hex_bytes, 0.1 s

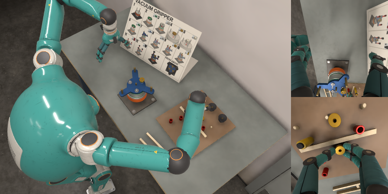R 211 1255 594, 0 100 0, 37 0 -93, 17, tips 0 -18 145, 12 17 146, -12 16 147. L -168 1120 931, -1 100 0, 82 1 57, 126, tips 0 84 140, 12 -83 141, -12 -83 141. Base. Camera 1284, 0 86 51, 100 0 0

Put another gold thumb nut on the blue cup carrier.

8008007EB800800800FA7800800800800800800800800800800800800800800800000800800800800800800800800800800800800
